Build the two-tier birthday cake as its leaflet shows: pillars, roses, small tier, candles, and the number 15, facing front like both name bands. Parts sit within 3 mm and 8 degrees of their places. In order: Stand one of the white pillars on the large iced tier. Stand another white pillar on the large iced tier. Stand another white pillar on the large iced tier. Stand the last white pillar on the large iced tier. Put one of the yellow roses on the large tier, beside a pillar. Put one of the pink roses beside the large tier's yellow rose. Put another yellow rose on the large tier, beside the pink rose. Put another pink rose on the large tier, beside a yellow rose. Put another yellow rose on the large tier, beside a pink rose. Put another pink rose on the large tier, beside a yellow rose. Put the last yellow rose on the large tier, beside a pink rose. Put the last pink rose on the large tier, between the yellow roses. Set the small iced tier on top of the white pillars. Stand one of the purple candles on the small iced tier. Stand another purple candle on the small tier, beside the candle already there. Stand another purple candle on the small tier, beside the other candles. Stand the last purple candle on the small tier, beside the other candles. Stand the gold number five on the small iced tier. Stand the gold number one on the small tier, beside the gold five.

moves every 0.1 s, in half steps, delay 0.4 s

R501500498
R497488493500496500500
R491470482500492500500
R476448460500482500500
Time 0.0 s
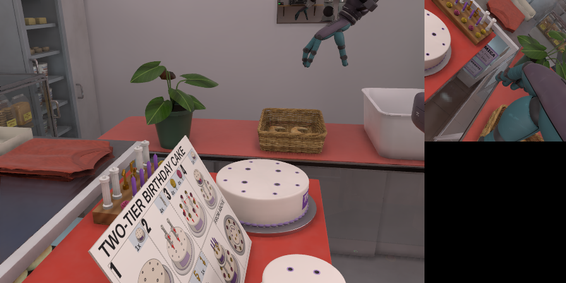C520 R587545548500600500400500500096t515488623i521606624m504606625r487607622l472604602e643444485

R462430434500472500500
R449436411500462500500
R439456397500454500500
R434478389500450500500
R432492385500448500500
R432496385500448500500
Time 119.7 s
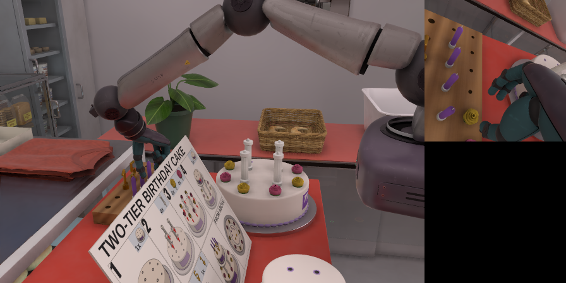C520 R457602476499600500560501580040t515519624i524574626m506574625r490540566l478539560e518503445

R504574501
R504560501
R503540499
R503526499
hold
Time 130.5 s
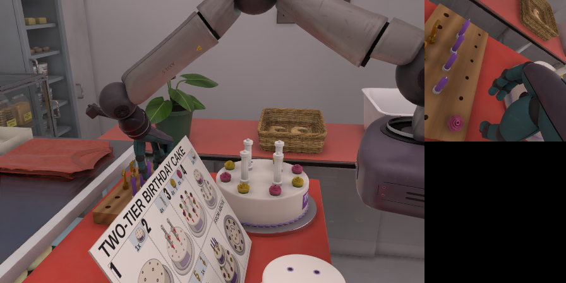C520 R458599465501600499543500590040t515519624i523574625m506574626r490540566l478539559e520494442

hold
hold
hold
hold
R503498502
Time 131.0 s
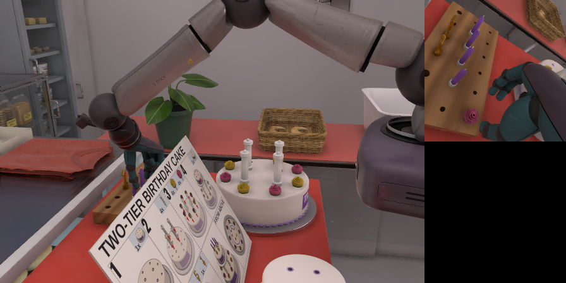C520 R454602463501600500541500591040t515519624i523574625m506574626r490540566l478539559e517499440

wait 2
R504524501502500501500
R507552500e486532493
R506576499e479550491
R504582501
R503572499
R503558502
R503540502
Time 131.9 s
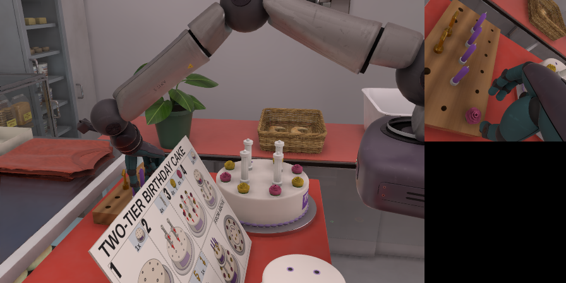C520 R455607463500600500541500591040t515519624i523574625m506574626r490540566l478539559e517501440

R503524502
R503512499
hold
hold
Rt500505500i500495500m500494500
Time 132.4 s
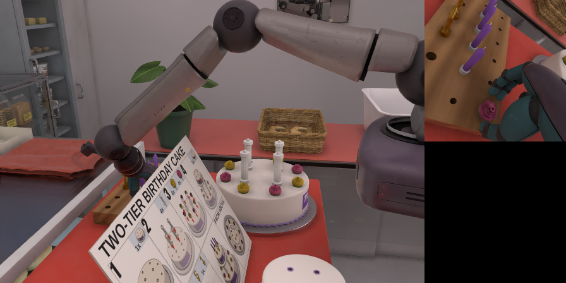C520 R455619463500600500541500591040t515519624i523574625m506574626r490540566l478539559e513510439

hold
Ri500495500m500494500
Rt500504500i500495500m500494500
Rt500504500i500495500m500494500
Rt500504500i500495500m500494500
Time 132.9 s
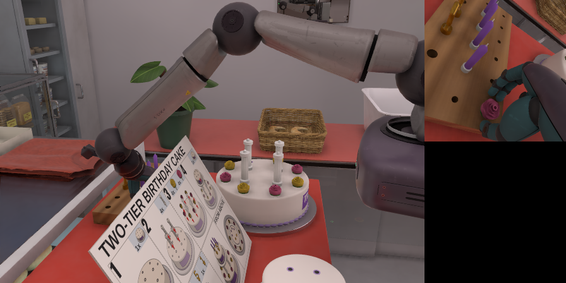C520 R455621463500600500541500591035t515522624i523571625m507571626r490540566l478539559e513511439

R502496501t500499500i500495500m500499499
R502484501t500504499i500499499m500497498
R503466502t501511498i500497499m500495498r500500498l501500498
R512434508500496500500t501515496i499496498m499494498r500500497
R523406513500492500500t501511497i499496499m499495498l501500497
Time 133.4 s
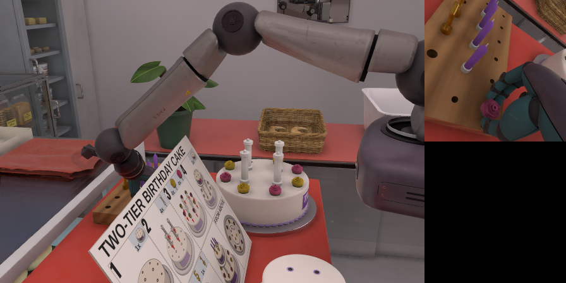C520 R455621463500600500541500591025t515525625i524565626m507564626r490540566l478539559e513511439

R544388527500482500500t500511498i499495499m500494498r500500497
R564386538500474500500t500510498r500500497l501500498
R581390549500468500500r500500497l500500498e585368528
R589394554500464500500t501512497i499494498m499493497r500500497l500500498e595370523
R593396555498462499500t501514496m499492497l500500498
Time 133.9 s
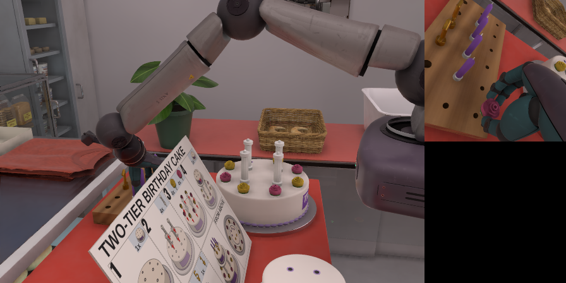C520 R456610464500600500538500592023t516526624i523565625m506564625r490540563l479540557e515504441

R597400557498460499500t501515496i499493498r500501497l500501498
R602418560498458499500l500501498
R608440565500456500500
R613466568500454500500r499501499l500501499
R615484569500452500500
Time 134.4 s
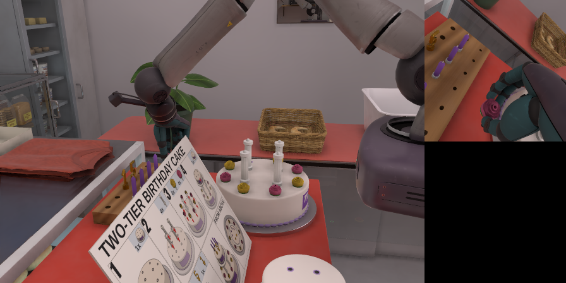C520 R472589474500600500516500599022t515526624i523564625m506563625r491540559l479540553e532478446

R615494569500452500500
R615498569500452500500r500501499
R618498569500452500500
R618502569500452500500
R617516566500452500500
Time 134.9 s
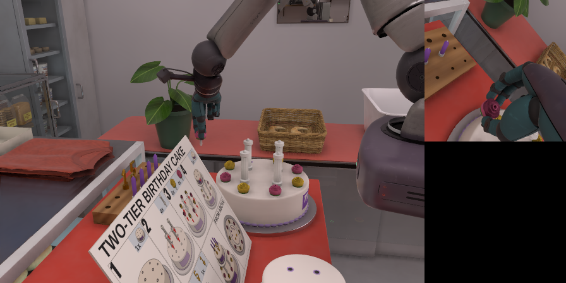C520 R493579487500600500485500599022t515527624i524564625m506563625r490542557l478541551e554461448

R612536562498454499500
R597562550498460499500
R571580538498470499500
R542586523e586582610
R518580512e559582592
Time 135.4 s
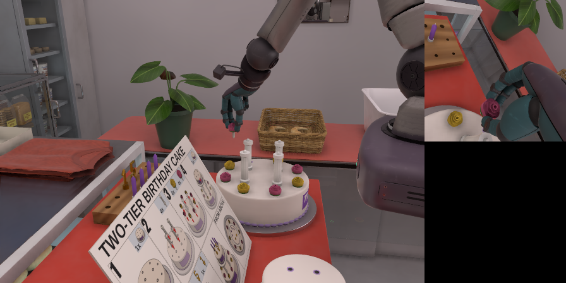C520 R515580501500600501453499588022t515527624i524564625m506563625r490542556l478541551e571455450

R508560503t500510498i499495499m500495499r500501500e536564565
R503536499502498501500e518540538
R501516498e509520518
R501506498m500494498e504508508
Re501504503
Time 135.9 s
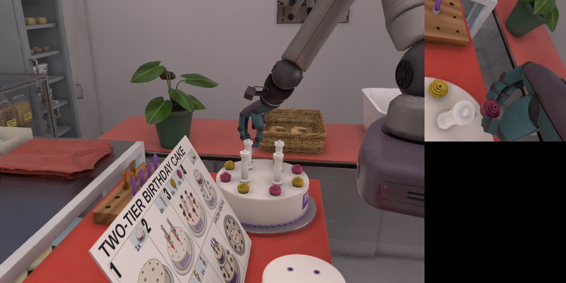C520 R526596508501600499439501580022t515527624i524564625m506563625r490542556l478541551e587467469

hold
hold
hold
hold
R501498496
hold
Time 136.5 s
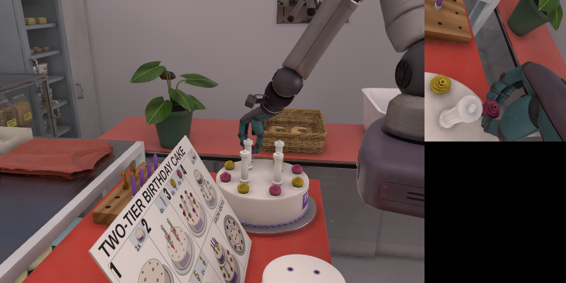C520 R526599508500600500439500579023t515526624i523564626m506563626r490543556l478541551e590472474

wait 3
R502502497
R499506497
R499510497
R498512499
R500512500
R501512498
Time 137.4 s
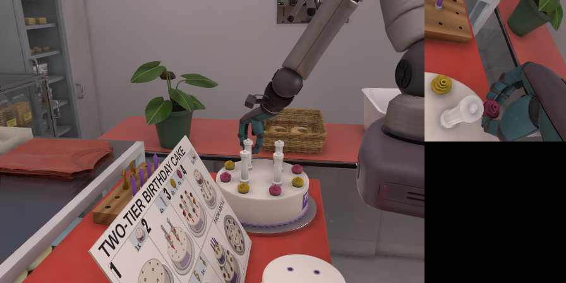C520 R526599507500600500439500579023t515526624i523564626m506563626r490543556l478541551e589472474

R501512498
R501512498
R501512498
R501512498
R501512498
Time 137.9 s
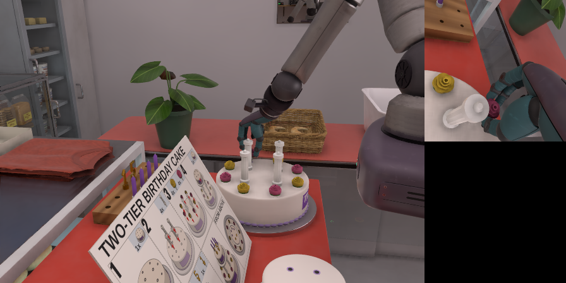C520 R526602507500600500439500579023t515526624i523564626m506563626r490543556l478541551e589474476

R501512498
R502512497
R502512497
R502510497
hold
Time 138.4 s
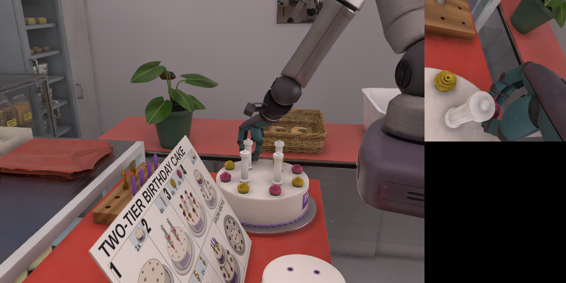C520 R526605508500600500439500579023t515526624i523564626m506563626r490543556l478541551e589477478

R501502498
Rt501512497i499494498
Rt502514497i499493498
Rt502515496m500493497
hold
R501500498t501508498i499496499m500497499
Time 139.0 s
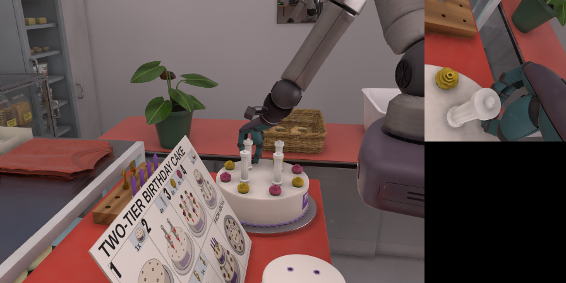C520 R526607507500600500439500579022t515526624i523564625m506563626r490543556l478541551e590479480

R501498498t499500500i499500500m500500501
R501496498t500498500i500502500m500502500
R502494497t500496500i500504500m500504500
R502490497t500492500i500510500m500512499r500499502l500499501
R502486497t500494500r500500504l500499504
R501470496501498503500t500498500i500505500m500506500r500499504l500499503
R498444492m500501500l501498503
R496414481498494506500t500491500i500510500m500510500r500497504l501499504
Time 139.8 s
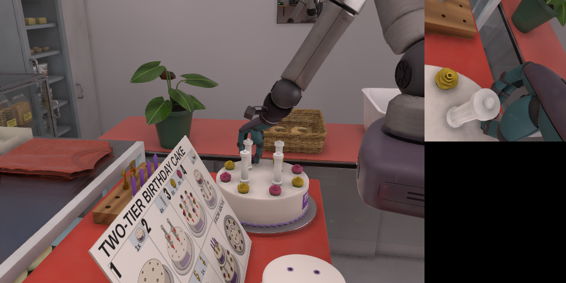C520 R526606508500600500439500579029t515522624i523567625m506566626r490543556l478541551e590479479

R493390464496492507500t500479500i500522500m500521500r500498504l501499504
R497382440492488509500l500500503
R501384419488488507500r500500502
R511402400482490505500r500500502
R519424385476492503500
